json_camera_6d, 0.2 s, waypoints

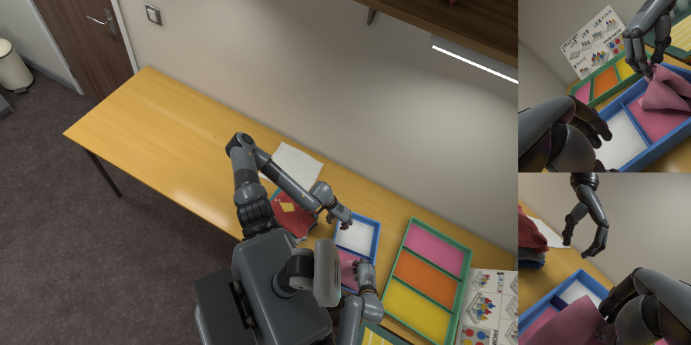R 392 392 1193, 0 16 99, 31 -94 15, 1, tips 16 42 121, 25 60 126, 6 59 125, -13 51 121. L 333 221 1261, 2 54 84, -94 -28 20, 37, tips 17 -20 123, 26 -73 124, 6 -73 124, -15 -73 121. Base. Camera 2115, 11 -50 -86
{"right": {"position": [0.392, 0.392, 1.193], "rotation": [-0.950, -0.310, 0.049, 0.313, -0.937, 0.151], "gripper": 0.001, "thumb": [0.016, 0.042, 0.121], "index": [0.025, 0.060, 0.126], "middle": [0.006, 0.059, 0.125], "ring": [-0.013, 0.051, 0.121]}, "left": {"position": [0.333, 0.221, 1.261], "rotation": [-0.343, 0.794, -0.502, -0.939, -0.281, 0.198], "gripper": 0.037, "thumb": [0.017, -0.020, 0.123], "index": [0.026, -0.073, 0.124], "middle": [0.006, -0.073, 0.124], "ring": [-0.015, -0.073, 0.121]}, "base": [0.000, 0.000, 0.000]}

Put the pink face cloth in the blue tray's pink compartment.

{"right": {"position": [0.390, 0.383, 1.202], "rotation": [-0.950, -0.309, 0.050, 0.312, -0.921, 0.233], "gripper": 0.000, "thumb": [0.022, 0.073, 0.104], "index": [0.023, 0.034, 0.114], "middle": [0.006, 0.046, 0.119], "ring": [-0.013, 0.051, 0.121]}, "left": {"position": [0.333, 0.221, 1.262], "rotation": [-0.343, 0.793, -0.503, -0.939, -0.281, 0.198], "gripper": 0.037, "thumb": [0.017, -0.020, 0.123], "index": [0.026, -0.073, 0.125], "middle": [0.006, -0.073, 0.124], "ring": [-0.015, -0.073, 0.121]}, "base": [0.000, 0.000, 0.000]}
